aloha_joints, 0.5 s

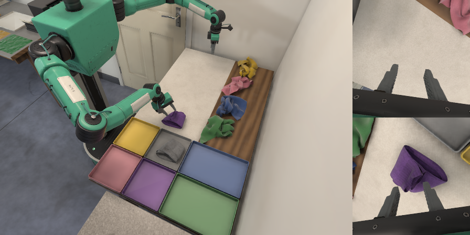R joints 78 29 -106 110 -130 58 -41, 542 -18 93, 34 27 -90, -62 -65 -43, 45. L joints 83 66 -88 86 88 -85 40, 604 505 203, -1 -1 -100, 34 -94 0, 50. Torso joints 689. Base. Camera 894 -696 1013, -26 56 -79, 91 42 0
[1.445, 1.161, -1.539, 1.500, 1.533, -1.483, 0.690, 0.45, 1.367, 0.505, -1.847, 1.927, -2.264, 1.005, -0.716, 0.41, 0.689, 0.000, 0.000, 0.000]

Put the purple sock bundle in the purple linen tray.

[1.445, 1.161, -1.539, 1.500, 1.533, -1.483, 0.690, 0.45, 1.448, 0.517, -1.899, 1.836, -1.958, 0.882, -1.244, 0.44, 0.689, 0.000, 0.000, 0.000]
